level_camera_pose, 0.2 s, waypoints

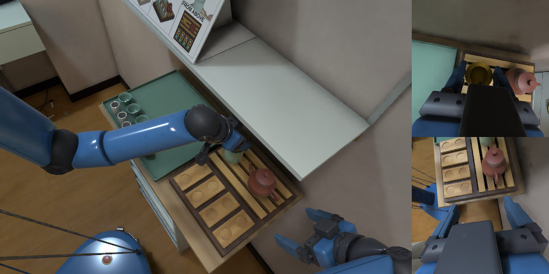R 240 614 174, -38 76 52, 81 0 59, 94. L 127 632 431, 51 78 37, 60 -1 -80, 57. Base. Camera 778, 4 83 56, 100 -5 0
R560654294462576552581500559094 L532658358551578537560499420057 B500500500

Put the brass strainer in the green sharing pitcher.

L532660358551578537560499420055
